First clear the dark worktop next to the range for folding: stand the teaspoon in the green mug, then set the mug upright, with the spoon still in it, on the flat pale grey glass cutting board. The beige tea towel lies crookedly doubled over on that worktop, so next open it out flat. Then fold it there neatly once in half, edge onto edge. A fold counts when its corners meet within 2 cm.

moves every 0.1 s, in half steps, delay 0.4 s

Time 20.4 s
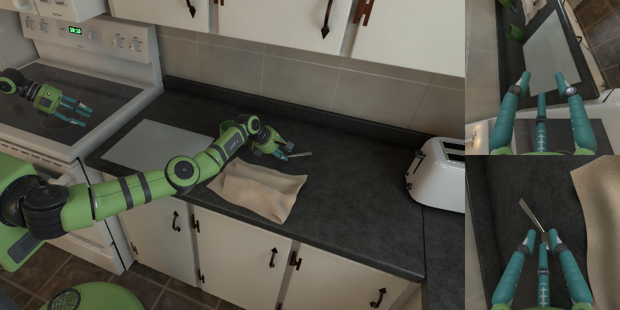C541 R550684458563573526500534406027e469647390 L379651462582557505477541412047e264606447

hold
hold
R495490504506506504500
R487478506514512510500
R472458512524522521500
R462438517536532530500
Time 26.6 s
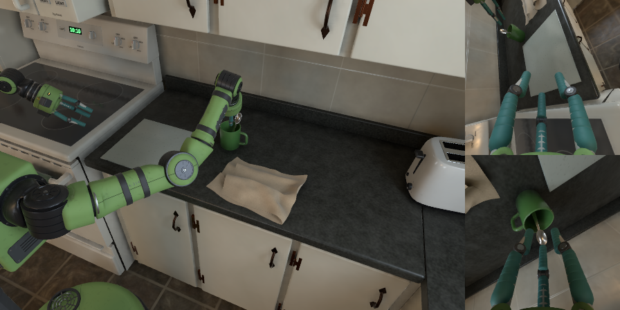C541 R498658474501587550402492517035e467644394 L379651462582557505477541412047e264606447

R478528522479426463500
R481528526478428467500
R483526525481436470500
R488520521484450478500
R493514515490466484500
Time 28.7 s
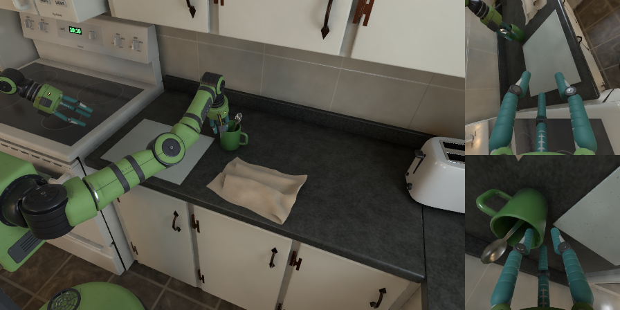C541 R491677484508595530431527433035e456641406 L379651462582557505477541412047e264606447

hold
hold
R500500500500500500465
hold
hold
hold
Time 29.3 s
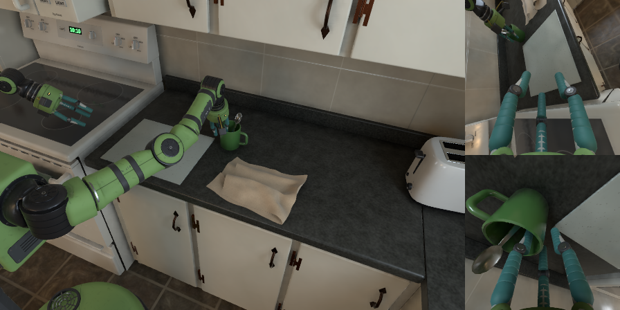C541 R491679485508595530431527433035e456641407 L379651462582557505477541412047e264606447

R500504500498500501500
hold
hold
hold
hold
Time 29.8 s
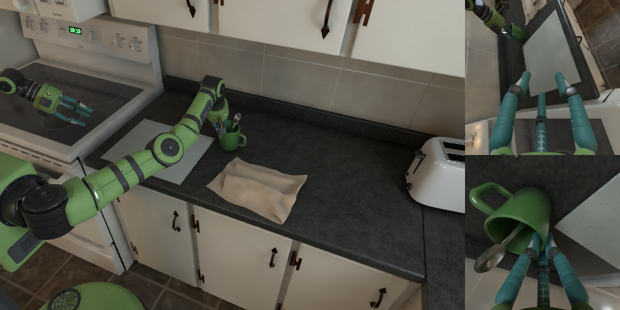C541 R491679485509595530431527433010e456641407 L379651462582557505477541412047e264606447

R498498501
R494490500
R484478501
R469468502
R446466504
R424470505e507524489
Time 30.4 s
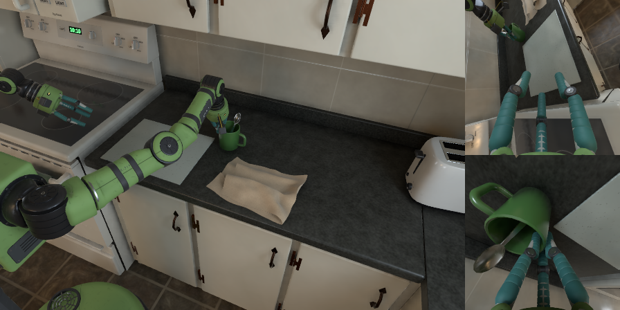C541 R491679485508595529431527432009e455640408 L379651462582557505477541412047e264606447

R405480507e506526492
R394486507
R386492508
R382494509
R381494510
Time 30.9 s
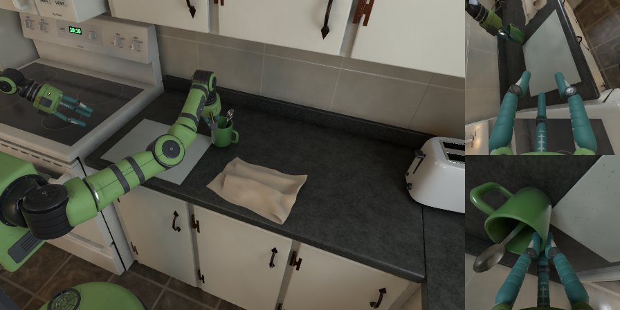C541 R480674486508595530431527433009e456643406 L379651462582558505477541412047e264606447

R382494509
R391498508
R398504506
R413510505
R427516504
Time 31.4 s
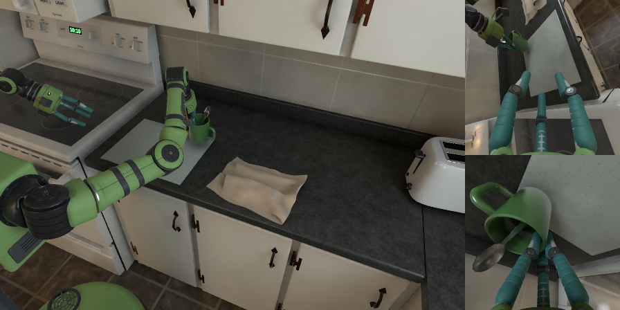C541 R458673488508595530431527433009e454648408 L379651462582558505477541412047e264606447

R446520504
R463522502
R479518501
R490514501
hold
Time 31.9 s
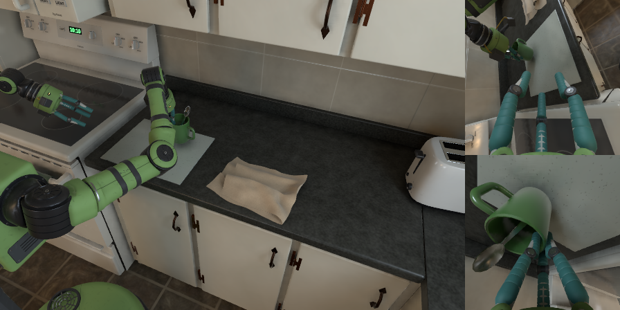C541 R441675489508595529431526433009e449652411 L379651462582558505477541412047e264606447

hold
hold
R500504500501500502523
hold
hold
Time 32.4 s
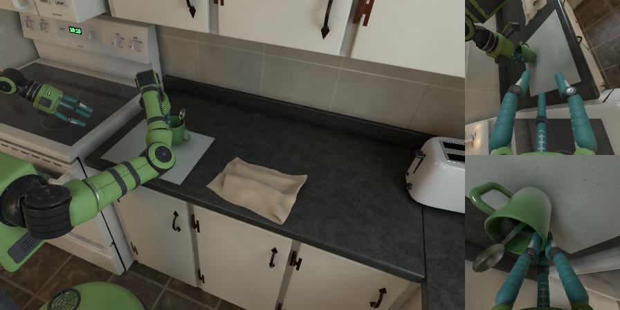C541 R438678489508595529431527432009e448654412 L379651462582557505477541412047e264606447

hold
hold
hold
R499492498500500500514
R500482494
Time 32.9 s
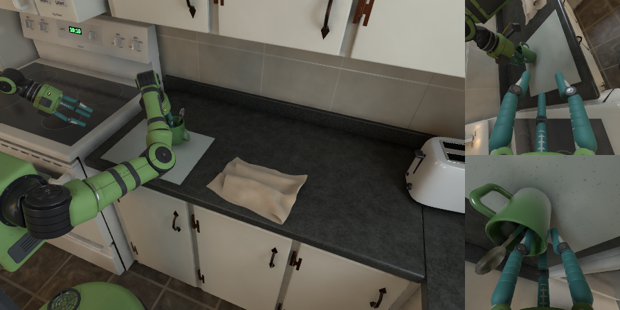C541 R438678489508595529431526433032e448654411 L379651462582557505477541412047e264606447

R498462488
R498446482e512470498
R503440472501494497500e527464486
R516442461504488492500e545460472
R539454442506476485500e571462444
R562468423507466478500e596458410
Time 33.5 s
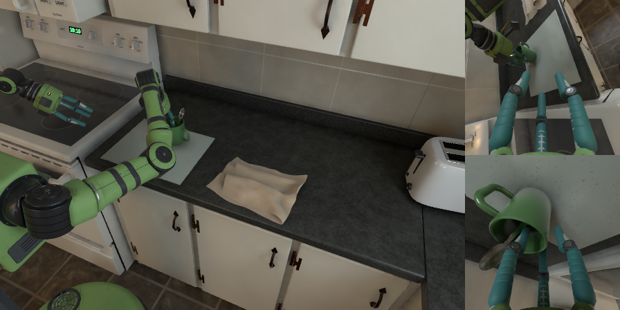C541 R438675488508595530431527433046e448652411 L379651462582557505477541412047e264606447

R580484407508456474500e606466383
R591496397509450470500
R596504393509448465500
R598508392508446463500
R599512394508448461500
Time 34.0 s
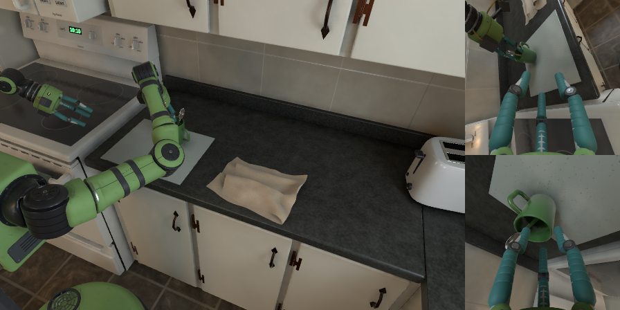C541 R444665479512593535443535426046e463645399 L379651462582557505477541412047e264606447

R599516394505448460500
R599520394505450458500
R599524394505452458500
R597528395504454456500
R597532395503454454500
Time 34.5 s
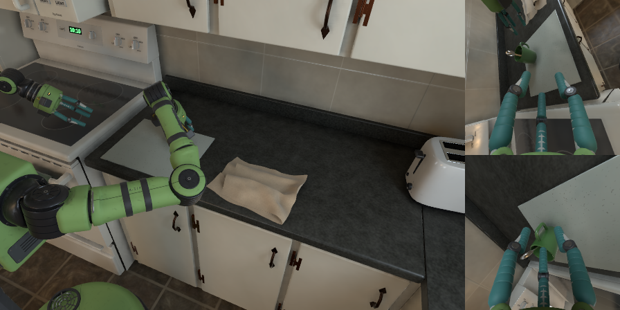C541 R463666458519587546482549415046e477645369 L379651462582557505476541412047e264606447

R595536395503456454500
R595540395503456453500
R593542400501460455500
R586540407501462455500
R571532423500470464500
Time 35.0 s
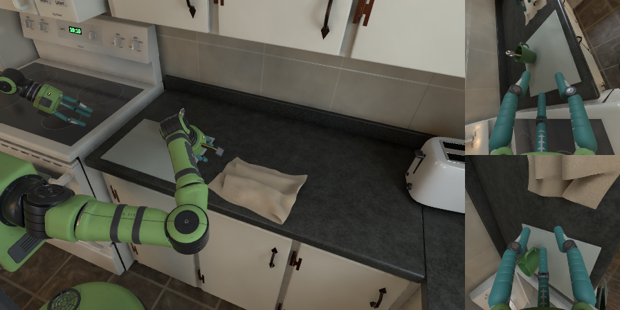C541 R483671438527578557525551418046e478639334 L379651462582557505476541412047e264606447

R552524442501478472500
R531514466
R516508484499494492500
hold
hold
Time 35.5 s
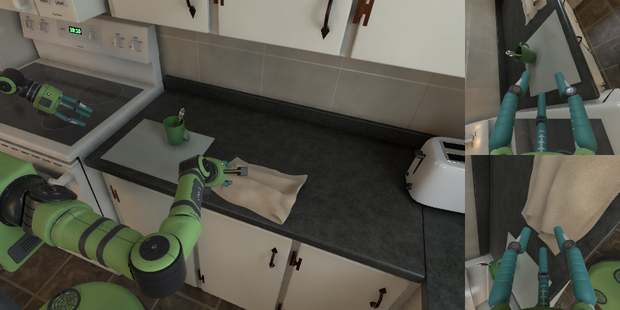C541 R499679419532569565558540429046e469626314 L379651462582557505477541412047e264606447

hold
hold
R500508500
R501518502
R501534502
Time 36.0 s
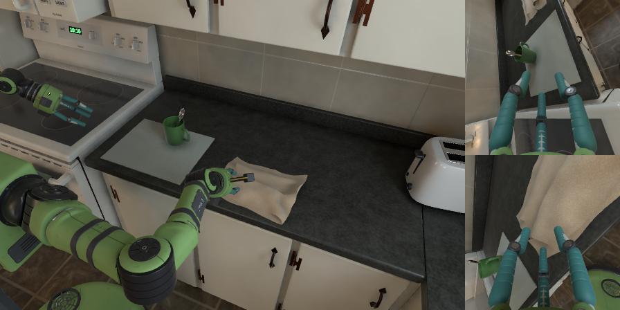C541 R502680416533567566563537431046e468625312 L379651462582557505477541412047e264606447

R501546504
R501550502
R501544502
R500534500
R500522500
R500514500
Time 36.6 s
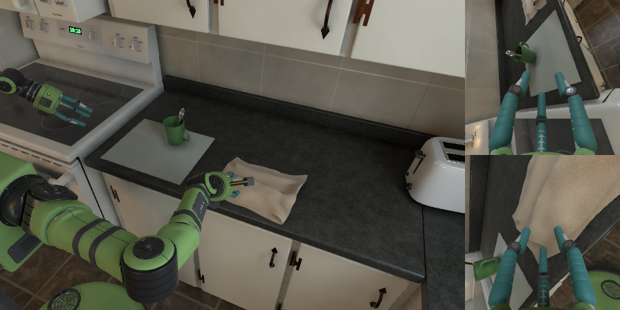C541 R502687417533567566563537431046e469627314 L379651462582557505477541412047e264606447

hold
hold
hold
hold
R502510499
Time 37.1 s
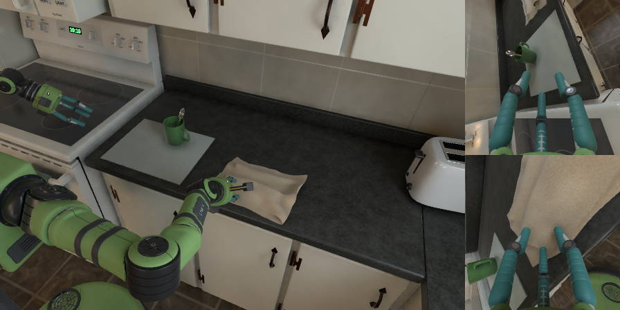C541 R502690417533566567563537432046e470628315 L378651462582557505477541412047e264606447

hold
hold
R502508499
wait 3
R502508499498500501490
R502508499498500501490
R502508499498500501490
R500506500500500500490
R500506500500500500490
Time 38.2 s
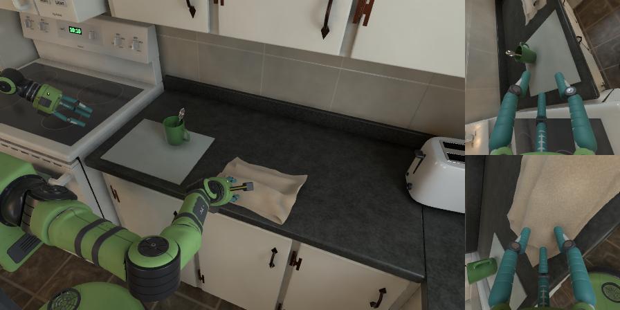C541 R502690417533567567563537432044e470628315 L378651462582557505477541412047e264606447

R503502501500500500490
R502502499500500500490
R502502499500500500491
R500502500500500500492
R502502499498500501495
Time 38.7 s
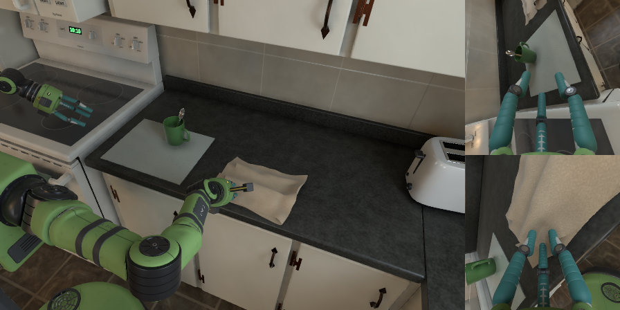C541 R502691417533567567563537432018e470628315 L379651462582557505477541412047e264606447

hold
R500500500
hold
hold
hold
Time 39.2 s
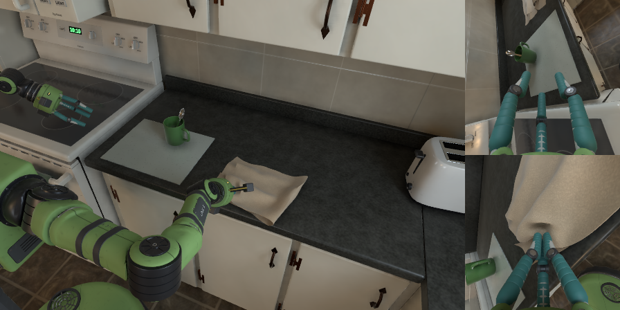C541 R502691417533567566563536432005e470628315 L379651462582557505477541412047e264606447

hold
R498502501
R492504501
R482506502
R468506505 L502500499
R454506507 L513504495e513498508
R442504509501500502500 L530508490e529492515
R434504510 L557516482e560478526
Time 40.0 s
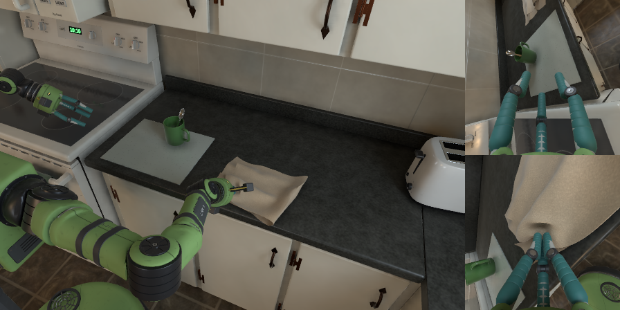C541 R502691417533567566563536432005e470628315 L379651462582557505477541412047e264606447

R434502510 L584520475e588474535
R440496510 L605526468498500501500e612472542
R452484508 L618528461e628484545
R473466503501504504500 L624530459498500501500e634500545
R497450499505512507500 L623530458e635518542
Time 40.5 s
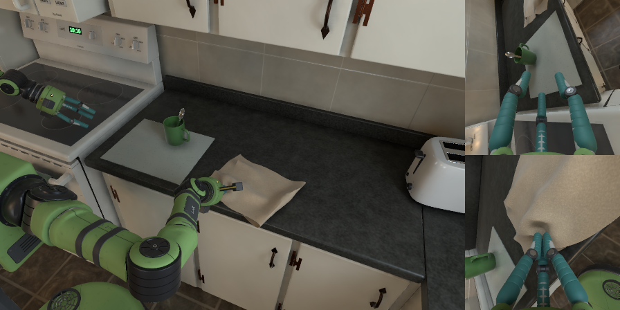C541 R492691418533567566563536432005e470629315 L384652460582558505477541412047e272603450

R523436492510526516500 L623528458e635528536
R541428490515540526500e490498482 L624528459500498500500e634534528
R557424489521554537500 L626528461e635536517
R566426488525564542500 L626530461e635538506
R569430487528570545500 L626530461e633536494
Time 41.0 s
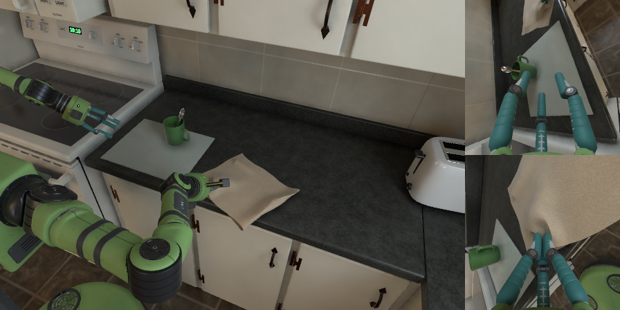C541 R486686419534567566560539430004e469629314 L407658453581559505476540412047e297603459

R569434487530572545500 L624530459500500500500
R569438487534574543500 L624530459
R571442486536574543500 L624530461
R572448488538574542500 L624530461e623530453
R572454488539572539500 L622530462501498502500e620532444
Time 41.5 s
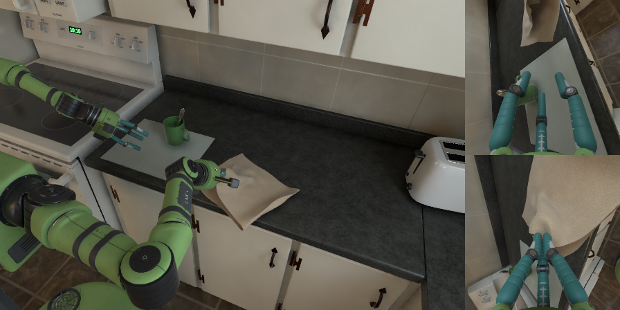C541 R497672417542567561517560422004e468630312 L431664445580559505476540411047e324609460

R572460488541572539500 L615534466e610532439
R571466486542572536500 L606538470e600544440
R568470487544570536500 L594542478e584546443
R563476487543566532500 L580542485
R552480491536554524500 L561536492
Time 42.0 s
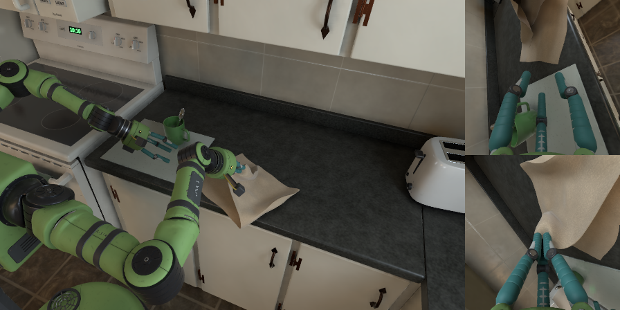C541 R511662414551566554463574444004e470631315 L455670437580560505476539411047e348616451

R540486493527540518500 L543528496
R524490496517524511500 L525518500e518528485
R511494496508512506490 Le509520495
R504498499
hold
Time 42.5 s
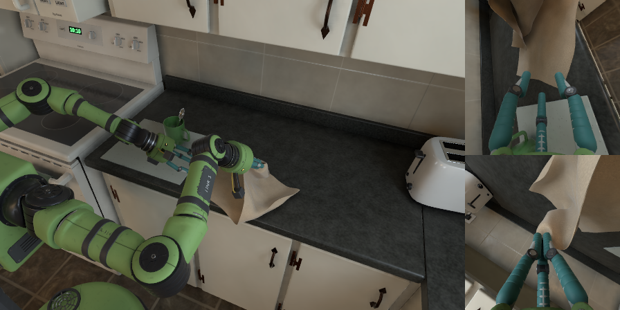C541 R523656412559565548431572488004e472632318 L472678433580560505476539411047e361624442

hold
hold
hold
hold
hold
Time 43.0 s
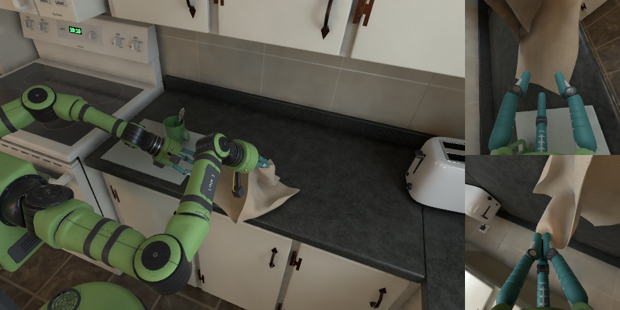C541 R526655411561564547428570498004e472633319 L474680433580560505476540411047e362627441

hold
hold
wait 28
L504506499500504500500
L508512499499506498500e503522501
L515526499499512498500e507546502
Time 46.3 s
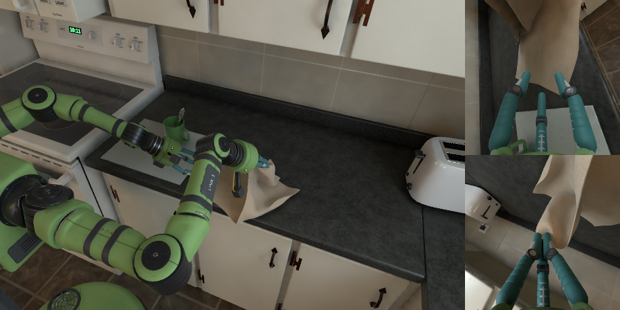C541 R526656411561564547428570497004e472633319 L474680433580560505476540411047e362627441

L521536499499516498500e506558498
L523542498501516497500e511566494
L521542499501514497500
L515538499501510497500
L508532499e506546494
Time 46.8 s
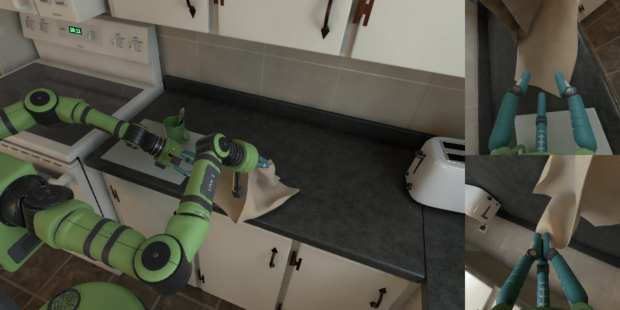C541 R526655411561564547428570497004e472633319 L476683433580560501472540413047e363632441

L504524499
L501516502500502500500
L500510500
hold
hold
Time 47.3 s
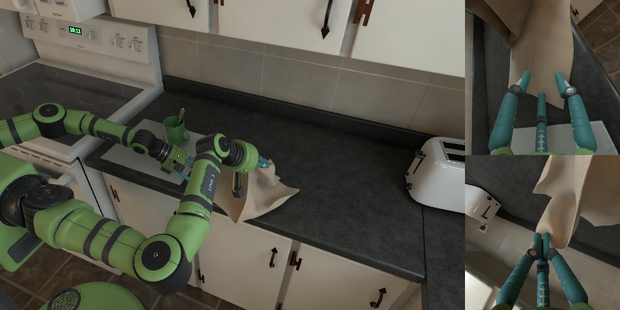C541 R526656411561564547428570497004e472633319 L479690432581559496466541415047e365642439

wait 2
L500512500498500501479
L500514500
hold
L504510501
hold
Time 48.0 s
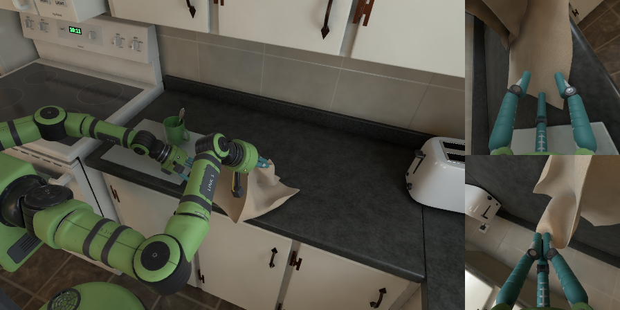C541 R525655411561564547428570497004e472633319 L479690433581558496466541415046e364643440

hold
hold
hold
hold
hold
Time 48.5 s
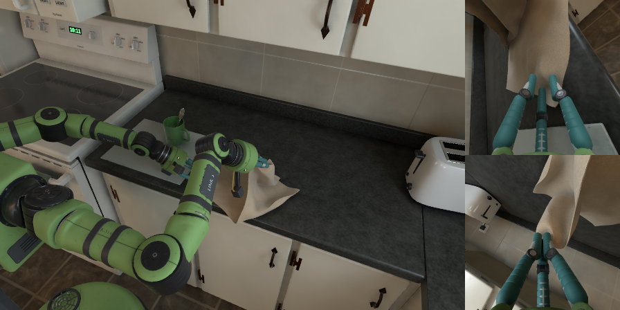C541 R525655411561564547428570497004e472633319 L479691433581558495466541415025e364644439

hold
L500506500499500503490
L500506500499500503490
L500506500499500503490
L499502498500500500492
L499502498500500500493
hold
L501500502
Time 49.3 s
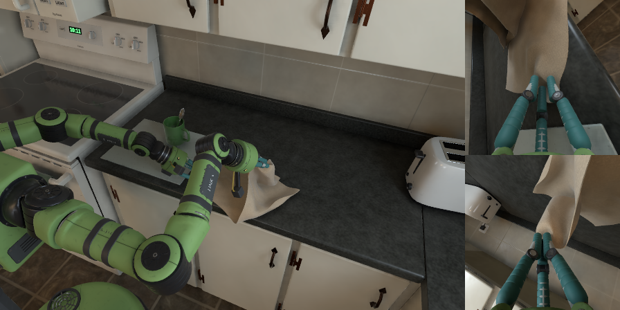C541 R526656411561564547428570497004e472633319 L479692433581558495466540415014e364644439

hold
hold
hold
hold
hold
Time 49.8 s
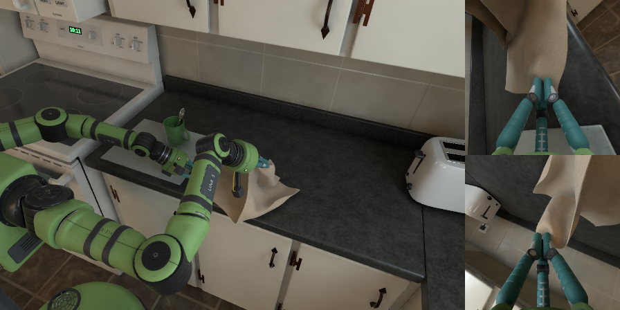C541 R526656411561564547428570497004e472633319 L479692433581558495466540415006e364644439

hold
hold
hold
hold
hold
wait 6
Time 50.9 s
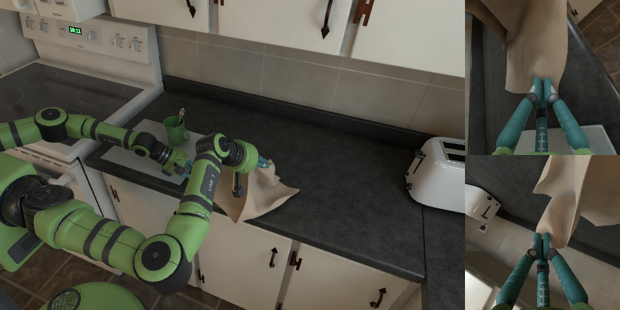C541 R526656411561564547428570497004e472633319 L479692433581558495466540415006e365644439

hold
hold
hold
hold
hold
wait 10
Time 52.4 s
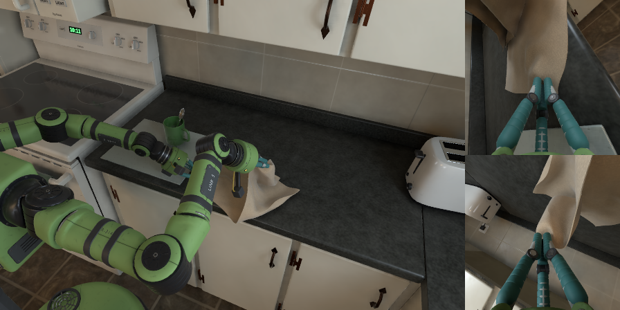C541 R526656411561564547428570497004e472633319 L479692433581558495466540415006e364644439

hold
hold
hold
hold
hold
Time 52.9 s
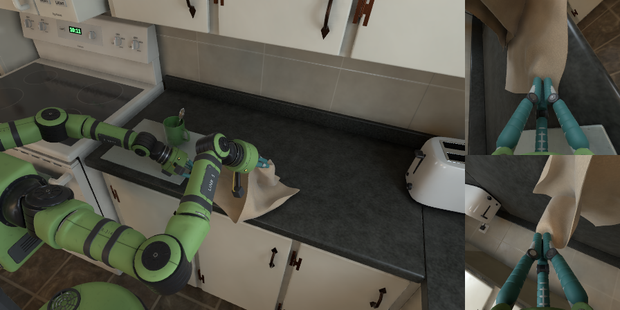C541 R526656411561564547428570497004e472633319 L479692433581558495466540415006e364644439

hold
hold
hold
hold
hold
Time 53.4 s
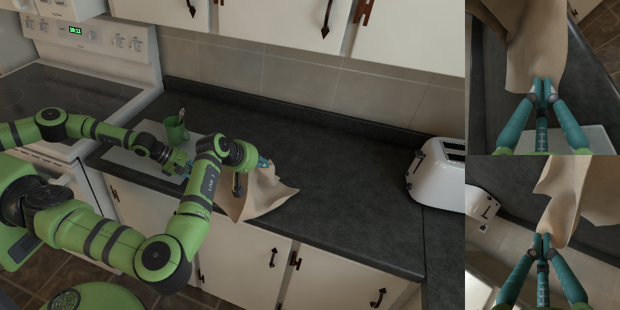C541 R526656411561564547428570497004e472633319 L479692433581558495466540415006e364644439

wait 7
R510494503505508502500 L497490503499496503500
R522488507511518502500 L493476509497494503500
R543476515525534504500 L486452520494488506500
R560468520536548507500 L480432528491482510500
R574460525545558508500 L476416534487478513500
R583458526551562508500 L473406539487476513500
R586458528557562506500 L476402540487478511500
R588460527561562504500 L479400543486478507500
R588464529565560503500 L490400546487482498500
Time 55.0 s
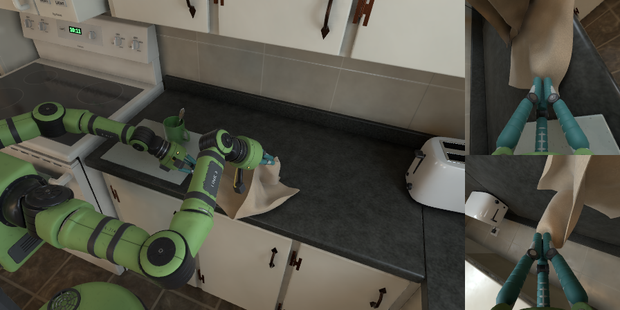C541 R532652414567560543428566520004e475635325 L477685436579561499471536412006e363637442

R588468529568558500500 L500400549488486489500
R586474529570556499500 L509400552489488481500
R586478529571552497500 L516400554489490474500
R586484529572548494500 L519400555488490472500
R588488527575546491500e500514578 L522404558490492470500
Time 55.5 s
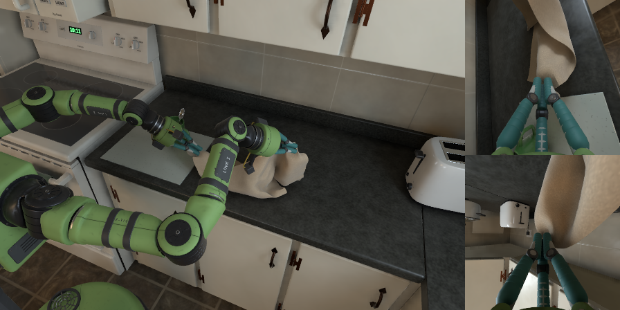C541 R549644419581549534444545570004e479639340 L473665444576565504483526405006e359626444

R588494527577542490500e495516584 L524418564489492463500
R586494528578538488500 L529436571489492455500
R582498529578534486500 L531460578488494447500
R577502528573530485500 L531480584489494443500
R563504523559522488500 L526496576492494448495
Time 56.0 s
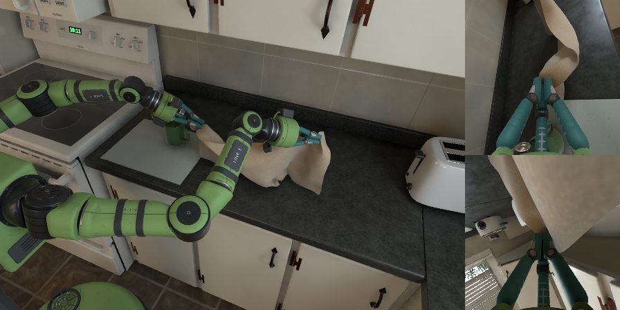C541 R567640425592533523474504597004e480642356 L476646454586551505493521403006e358625445

R546506518545516491500 L519504561494494460500
L511506538497496473500
R512500504514504497500
hold
hold
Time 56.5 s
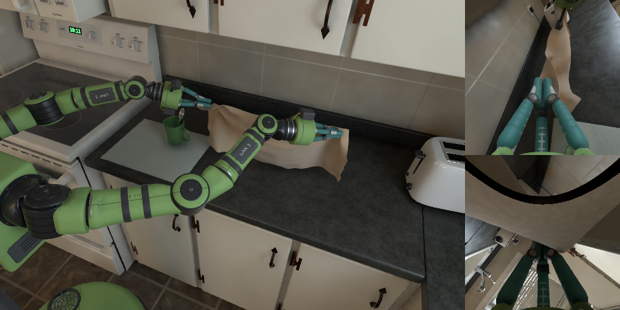C541 R582640430598516514493459591004e476643376 L482639469598520505502514401004e360638444

R500500500
hold
hold
hold
hold
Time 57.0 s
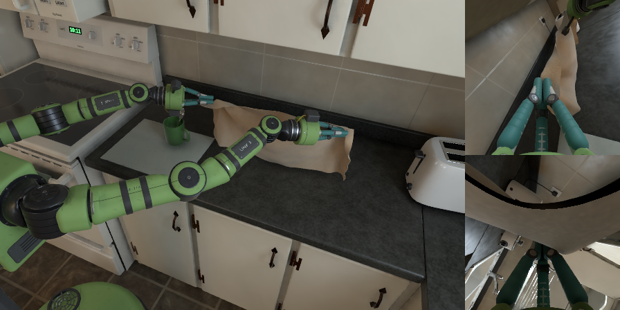C541 R584640431598513513495451587004e474642380 L483640472599512507505513401003e362641442

hold
hold
hold
hold
hold
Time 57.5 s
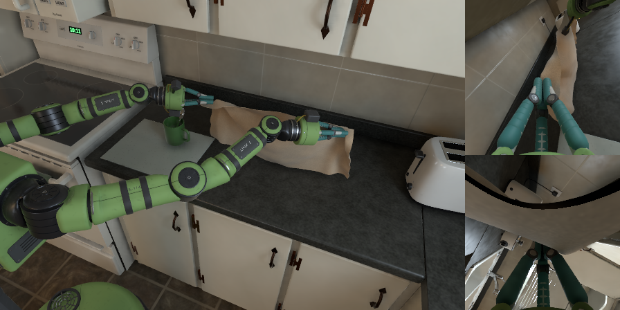C541 R584640431598513513495451587004e474642380 L483640472599512507505513401003e362641442

hold
hold
hold
hold
hold
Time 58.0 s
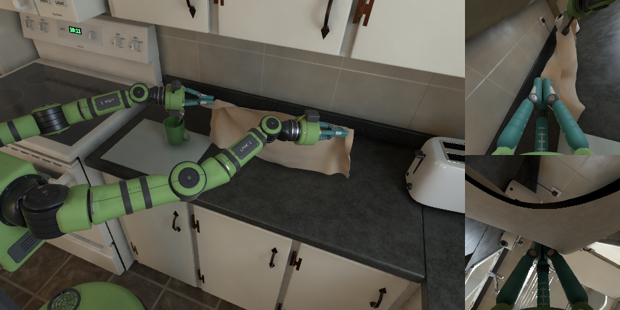C541 R584640431598513513495451587004e474642380 L483640472599512506505513401003e362641442

hold
hold
hold
hold
hold
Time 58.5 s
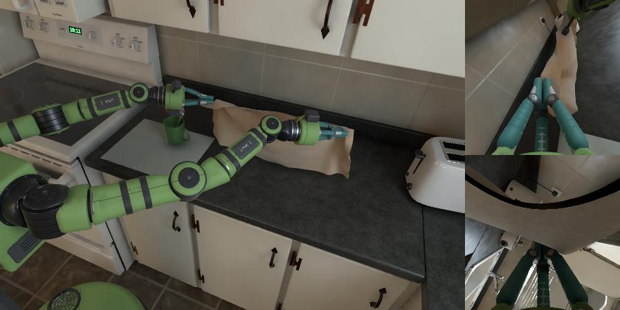C541 R584640431598513513495451587004e474642380 L483640472599512506505513401003e362641442

hold
hold
hold
hold
hold
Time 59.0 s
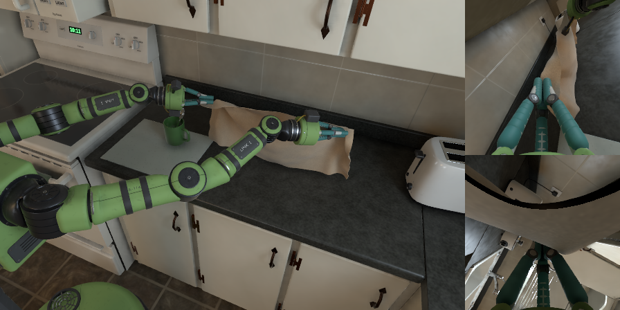C541 R584640431598513513495451587004e474642380 L483640472599512506505513401003e362641442

hold
hold
hold
hold
hold
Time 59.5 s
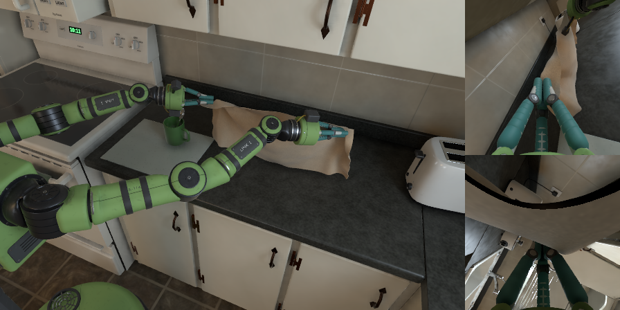C541 R584640431598513513495451587004e474642380 L483640472599512506505513401003e362641442

hold
hold
hold
hold
hold
